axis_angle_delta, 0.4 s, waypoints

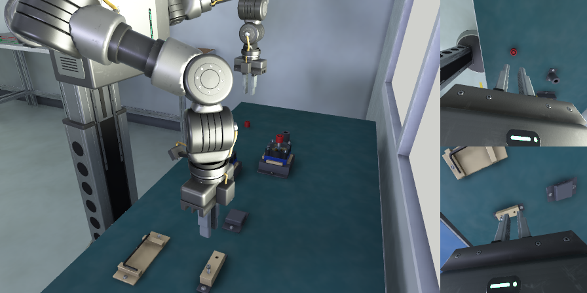R 616 -347 94, -1 1 -100, -2 100 1, 16. L 387 304 147, 0 0 -100, 100 -3 0, 20. Base. Camera 864 -739 515, -44 77 -47, 86 50 1

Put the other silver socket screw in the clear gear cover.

right position: 2.6 -4.0 -0.8; rotation: -0.04 -0.02 1.00 12.2; gripper: 1.5
left position: 0.0 0.0 0.0; rotation: 0.21 0.97 -0.14 0.3
base: 0.0 0.0 0.0
